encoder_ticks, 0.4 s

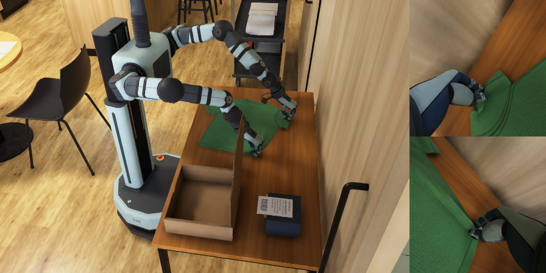R joints 114 23 49 91 44 14 -23, 609 -152 814, 1 -1 -100, 100 -2 1, 0, tips 15 36 104, 17 50 104, 2 43 105, -11 42 102. L joints 115 -5 17 65 18 -10 -3, 686 101 819, 2 1 -100, -100 1 -2, 0, tips 13 -33 105, 18 -44 106, 3 -39 106, -10 -39 102. Torso joints 627. Base. Camera 883 -1266 1869, -31 70 -65, 93 38 -4
3343,2314,2600,3079,2546,2203,1788,0,15,36,104,17,50,104,2,43,105,-11,42,102,3358,1990,2239,2790,2251,1930,2016,0,13,-33,105,18,-44,106,3,-39,106,-10,-39,102,627,0,0,2048

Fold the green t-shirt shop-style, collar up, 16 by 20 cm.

3362,2331,2595,3138,2539,2274,1809,0,19,70,83,17,32,96,4,33,100,-11,42,102,3453,2008,2258,2933,2261,2019,2044,0,18,-72,82,15,-21,94,5,-28,99,-10,-38,102,627,0,0,2048
